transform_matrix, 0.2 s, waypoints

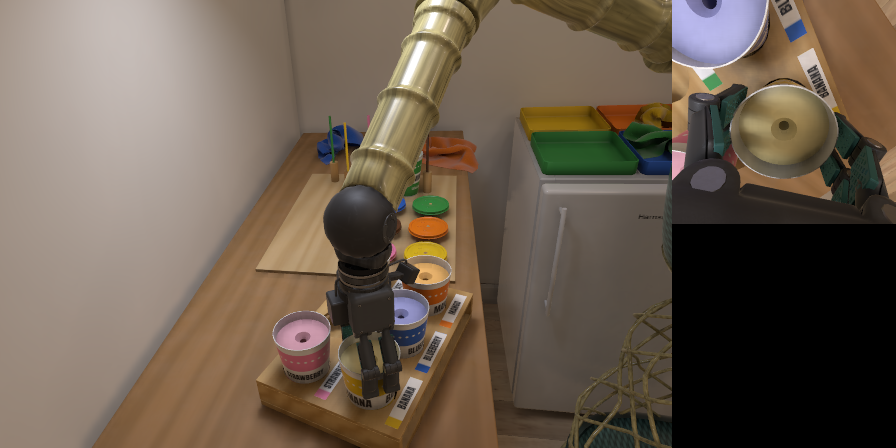R 664 345 912, 0 0 -100, -47 88 0, 83. Camera 555 854 1438, 23 -84 -49, -97 -22 -8
matrix: -0.882 -0.471 -0.004 0.664 -0.471 0.882 0.002 0.345 0.003 0.004 -1.000 0.912; gripper: 0.083

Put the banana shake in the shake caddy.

matrix: -0.882 -0.471 -0.004 0.664 -0.471 0.882 0.001 0.344 0.003 0.003 -1.000 0.912; gripper: 0.104
